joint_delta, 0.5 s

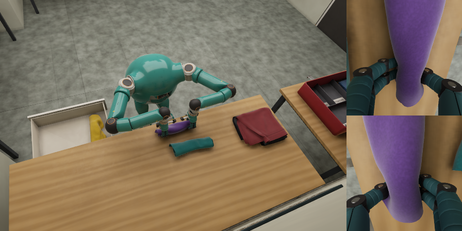R joints 121 60 -64 119 101 -98 89, 435 -92 833, 1 0 -100, 100 -3 1, 23, tips 0 -25 145, 12 15 146, -12 15 146. L joints 119 62 -63 119 101 -98 83, 441 106 833, 0 0 -100, -100 3 0, 20, tips 0 23 145, 12 -15 146, -12 -14 146. Torso joints 277. Base. Camera 1083 -399 2130, -48 27 -83, 38 92 8

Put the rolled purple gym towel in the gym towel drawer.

R528523524514512479498484t500506499i500495499m500495498 L540492517500507478527499t500499501i500502500m500501500 B500500500
